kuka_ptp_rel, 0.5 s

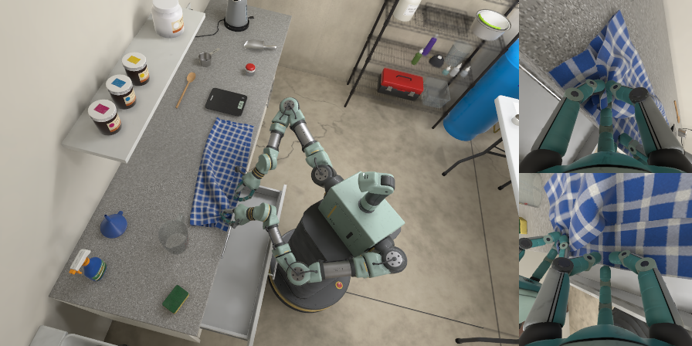R joints 54 105 -78 144 48 -45 -109, 365 -408 928, 69 9 -72, -71 -9 -69, 16, tips 0 -16 147, 13 7 146, -14 8 147. L joints 71 -20 -85 81 50 -81 -97, 473 -350 938, 56 -56 -62, 43 -44 79, 1, tips 0 8 148, 8 -4 149, -7 -2 149. Torso joints 333. Camera 765 154 2348, -34 -38 -86, -84 53 10

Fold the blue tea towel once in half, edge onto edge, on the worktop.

R: GRIP(20.2)
R: SET_index({index_x 1.0, index_y 2.5, index_z 0.3})
L: PTP_REL {A1 0.99, A2 1.09, A3 0.84, A4 1.31, A5 1.37, A6 -0.71, A7 -0.20}
L: GRIP(47.1)
